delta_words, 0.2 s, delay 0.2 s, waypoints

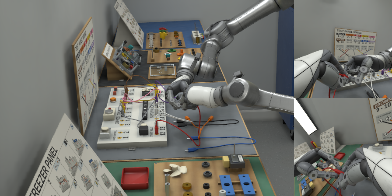R 104 611 1560, 34 50 -79, -92 0 -39, 0, tips 18 41 123, 19 62 124, 7 48 68, -11 47 61. L 109 595 1542, -28 68 68, 93 36 2, 0, tips 17 -39 134, 17 -61 136, 7 -47 72, -11 -44 62. Base. Camera 734, -2 34 94, 100 5 0

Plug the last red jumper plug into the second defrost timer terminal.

R right 1 down 1 tipaway 0 open 1t500498500i500501500m500500500r500499501 L right 0 tipaway 0t505462481i508537479m500499496r499498498 B500500500
